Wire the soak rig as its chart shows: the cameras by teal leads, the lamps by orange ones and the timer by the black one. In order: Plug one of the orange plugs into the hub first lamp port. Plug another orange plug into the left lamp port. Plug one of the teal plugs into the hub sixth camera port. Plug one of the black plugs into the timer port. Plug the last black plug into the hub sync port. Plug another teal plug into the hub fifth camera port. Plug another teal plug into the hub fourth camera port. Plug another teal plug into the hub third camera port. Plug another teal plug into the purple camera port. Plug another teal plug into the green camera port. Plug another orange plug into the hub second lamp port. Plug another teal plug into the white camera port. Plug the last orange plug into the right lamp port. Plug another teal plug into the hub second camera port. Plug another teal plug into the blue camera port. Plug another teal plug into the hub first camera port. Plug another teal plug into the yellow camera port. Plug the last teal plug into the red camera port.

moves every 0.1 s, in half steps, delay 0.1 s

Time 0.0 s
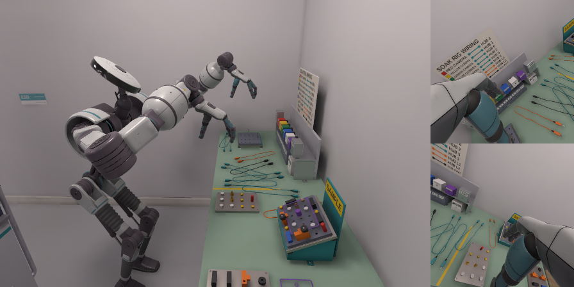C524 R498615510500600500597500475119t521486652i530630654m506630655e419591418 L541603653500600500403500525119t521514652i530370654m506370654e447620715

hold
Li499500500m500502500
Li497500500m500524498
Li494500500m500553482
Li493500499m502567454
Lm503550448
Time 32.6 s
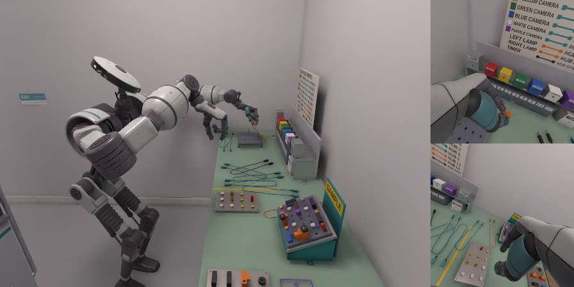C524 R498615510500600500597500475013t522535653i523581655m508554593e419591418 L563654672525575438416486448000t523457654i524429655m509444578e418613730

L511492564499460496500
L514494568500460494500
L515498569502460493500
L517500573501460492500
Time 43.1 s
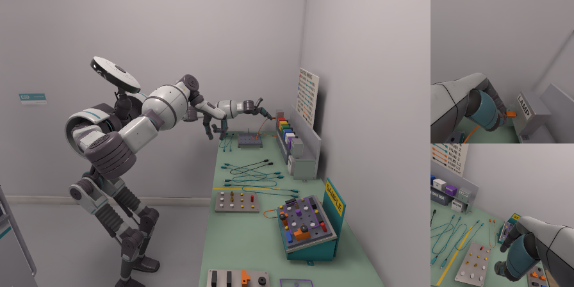C524 R497615510500600500597500475013t522535653i523581655m508554593e419591418 L601664724578563501502500400000t519453653i525432656m509446584e447647709

hold
Lm500499497
hold
hold
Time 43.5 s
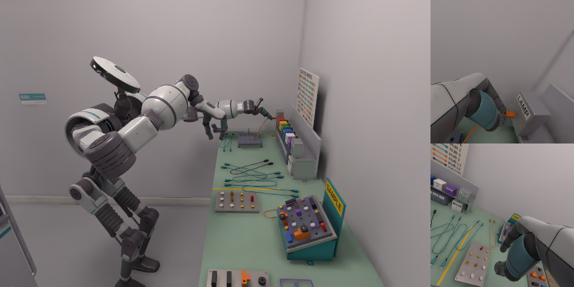C524 R497614510500600500597500475013t522535653i523581655m508554593e419591418 L602664724578563501502500400000t518453653i524432656m509446580e447647709

L513506494t504486496i503516495m500499499
L512506492t504487496
L512506489t504486495i503517494
Li503518494
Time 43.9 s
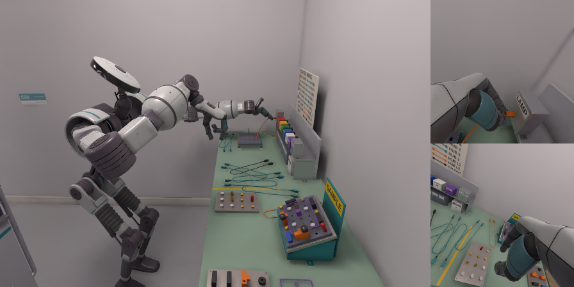C524 R497615510500600500597500475013t522535653i523581655m508554593e419591418 L602664724578562501502500400000t519453653i525432656m509445579e448648708

L512510492
L512512495
L513508497
L514506498t504484496
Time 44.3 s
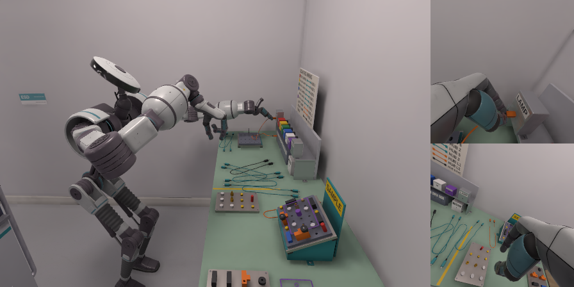C524 R497615510500600500597500475013t522535653i523581655m508554593e419591418 L602664724578562502502500400000t519454653i525433656m509444579e448648708

L514504495
L513504491
L515506490
L513508491t504483495i503518494
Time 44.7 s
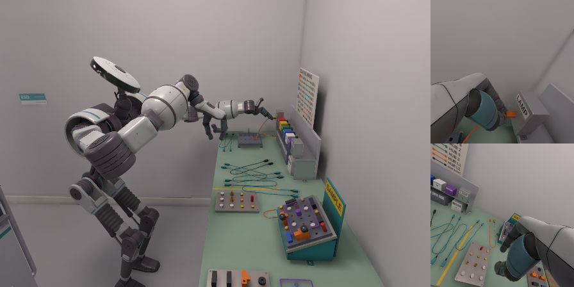C524 R497615510500600500597500475013t522535653i523581655m508554593e419591418 L602664724578562501502500400000t519454653i525433656m509444579e448648708

L513510491
hold
hold
L510504496
L504502499t503489496i501511496m500501503
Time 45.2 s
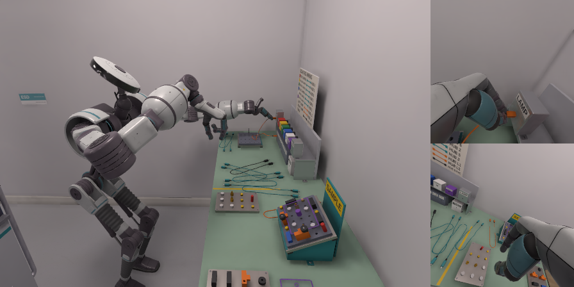C524 R497614510500600500597500475013t522535653i523581655m508554593e419591418 L602664724578562502502500400000t519453654i526433656m509444579e448648708

L504502499t502501499i498495500m500500507
Lt502508499i498490499m500503510
Lt502509500i498488499m500501510
Li498485498m500500507
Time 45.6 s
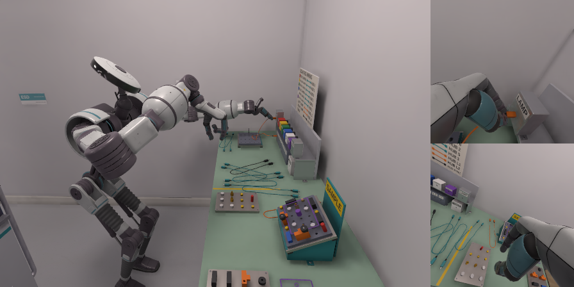C524 R497615510500600500597500475013t522535653i523581655m508554593e419591418 L602664724578562501501500400000t520456653i525431656m509445585e447648709

Lt500504500i498487498m500500503
Lt500501500i499496500m500499502
Li500502501
Li500505501
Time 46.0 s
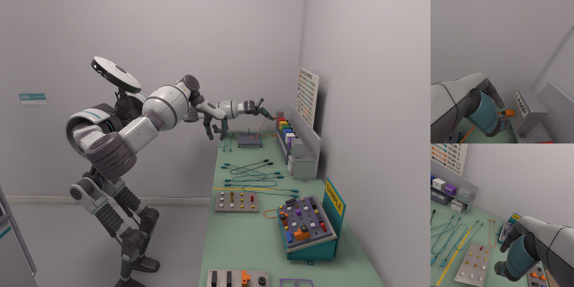C524 R498615510500600500597500475013t522535653i523581655m508554593e419591418 L603665723578562501501500400011t521463653i523416654m509446592e448648708

hold
R492496491503496497500 L496496501t500502500i500499500
R478486474507490496500 L490488501e489486512
R456472450513484494500 L480474502
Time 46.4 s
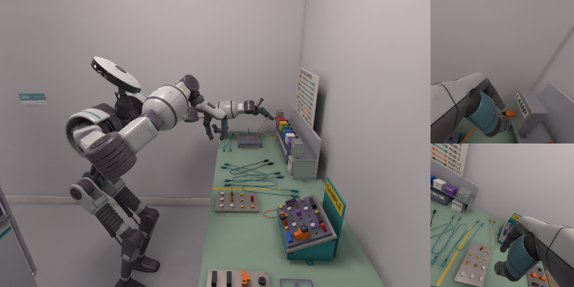C524 R497615510500600500597500476013t522535653i523581655m508554593e418591417 L603664724578562501501500400010t521464653i523421655m509445593e447648709

R438462432520478490500 L470460500
R428458422522472489500 L454458496500504500500
R426454419523470490500e345538436 L435462490498510501500
R427454420523470493500e346532449 L420466485497514503500
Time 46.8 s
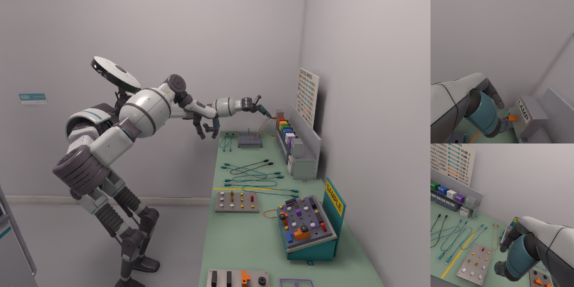C524 R487608498506599512599495490013t522535653i523581655m508554593e397598405 L597658723578562500500500400013t521465653i523419655m509445593e442643714

R428454422523472493500e352530462 L412464479497518503500
R430458420524472494500e360528474 L411456472495522504500
R430460418523472496500e368524483 L413452465495524507500
R429464416523474499500e377518491 L417448461495526507500
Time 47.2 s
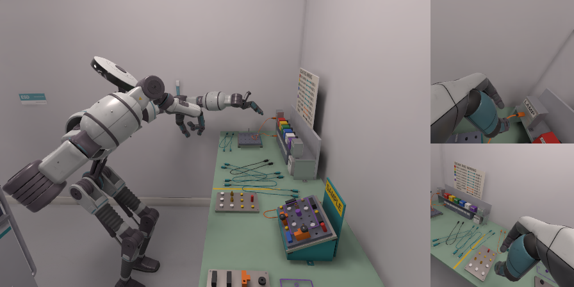C524 R473599483507596528599490510013t522534653i523581655m508554593e368603396 L580651719578562491490499401013t521465653i523419655m509445593e425626727

R427468417523476499500 L419450457498528507500
R427472417521480500500 L421450455498530507500e417344509
R424476417520482501500 L422452454501532507500e419366499
R424482417520486501500 L419454454505532506500
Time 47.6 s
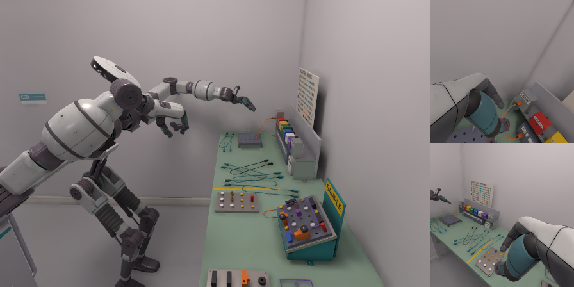C524 R459592467503591542596486524013t522534653i523581655m508554593e344606395 L564640709573565477472497404013t521465653i523419655m509445593e408594732

R423490419518492503500 L417458454510532502500
R420500418518498505500 L414464453516532500500
R419508420517502507500 L411470453519532497500
R419518420515508505500 L408478456520530496500
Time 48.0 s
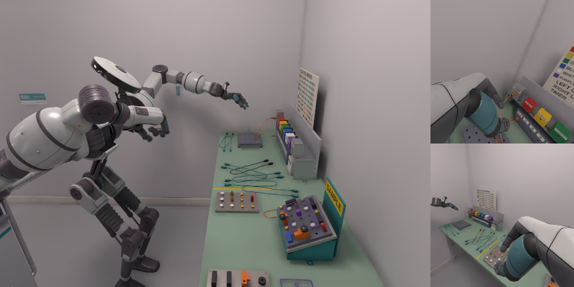C524 R445589453500585552595483528013t522534653i523581655m508554593e323607398 L549633700567567467455501411013t521465653i523419655m509445593e392573730

R417524424515512505500e390500541 L406486457520530493500
R418530425514518507500e394504546 L416492462517528493500
R418534428512520505500 L432498472513522494500
R421540428512522505500 L457502482509514498500
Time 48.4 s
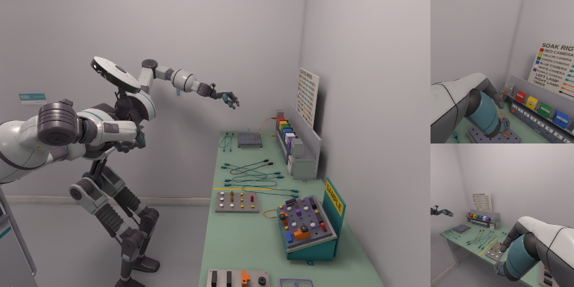C524 R429593437501579561597484520013t522534653i523581655m508554593e301607406 L531629691563569465438516423013t521465653i523419655m509445593e375564727

R422544430512524505500
R432538438510520505500
R445530450508516503500
R465518469
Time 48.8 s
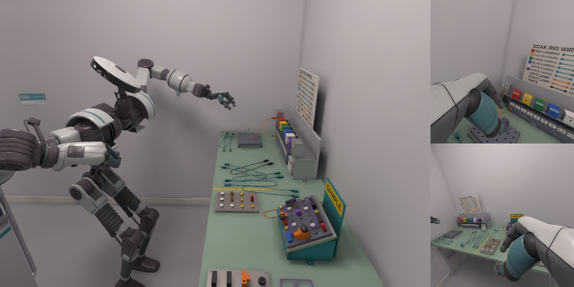C524 R412601421510573568599486501013t522534653i523581655m508554593e281607418 L523629687561570463433522429013t521465653i523419655m509445593e370564727

R484508485501504502500
hold
hold
hold
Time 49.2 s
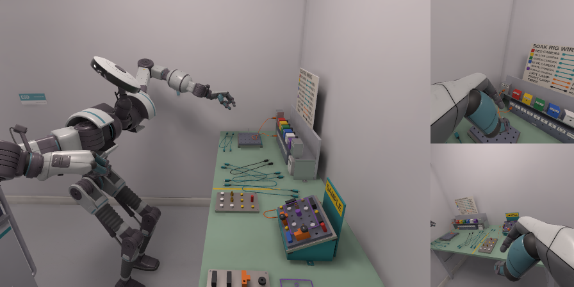C524 R407603417512571569599487496013t522534653i523581655m508554593e277607421 L523629688561570463433521429013t521465653i523419655m509445593e370563726

L499500498
B501498500
B502495501
B504491502
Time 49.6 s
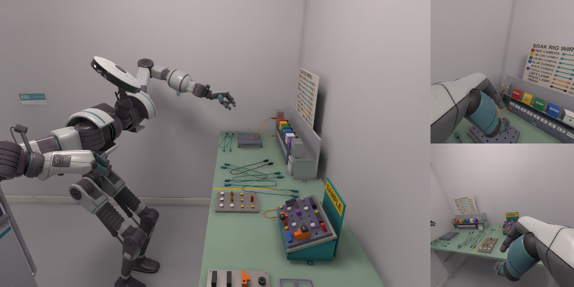C524 R407603417512571569599487496013t522534653i523581655m508554593e277607420 L523629687561570463433521429013t521465653i523419655m509445593e370563726

B507487503
B509483503
B510479504
B512476505
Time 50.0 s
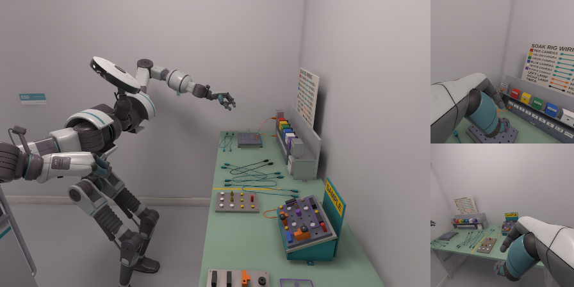C524 R409603413512571569599487497013t522534653i523581655m508554593e279607415 L524629683561570463433521429013t521465653i523419655m509445593e370563721

B513473506
B515470506
B516467506
B517465506
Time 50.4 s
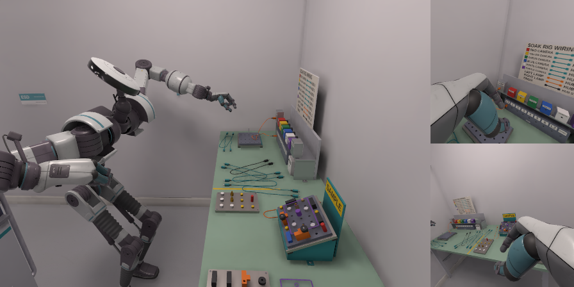C524 R414603402510571569599487499013t522534653i523581655m508554593e284607402 L524629675562570464434521428013t521465653i523419655m509445593e370563710

B518463507
B519462508
B520460508
B520459508
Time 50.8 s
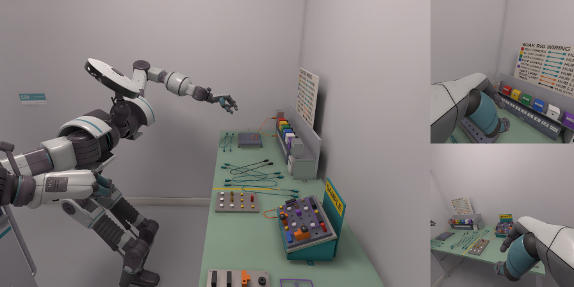C524 R421603387509571569599487501013t522534653i523581655m508554593e291607385 L526629662562570466436521427013t521465653i523419655m509445593e370563694

B520459508
B520459508
B521459508
B520459508
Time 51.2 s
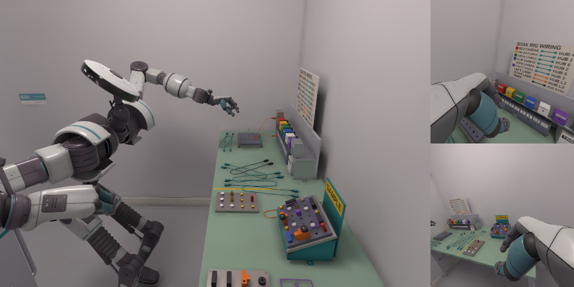C524 R429604370507571570599487503013t522534653i523581655m508554593e299607365 L527629647563570467437521425013t521465653i523419655m509445593e371563677

B520460508
B519462507
B518464507
B517466507
